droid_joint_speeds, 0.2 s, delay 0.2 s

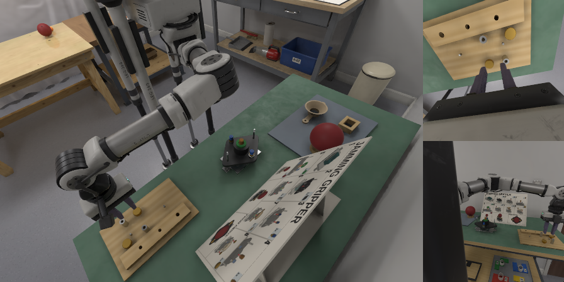R joints 16 104 99 87 76 83 -100, 536 -486 81, 1 2 -100, -1 -100 -2, 30. Torso joints 624. Base. Camera 887 -409 618, -51 38 -77, 67 73 -9

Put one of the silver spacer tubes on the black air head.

[0.06, -0.02, 0.03, -0.06, 0.02, -0.01, -0.02, 0.73, 0.000, 0.000, 0.000, 0.00]
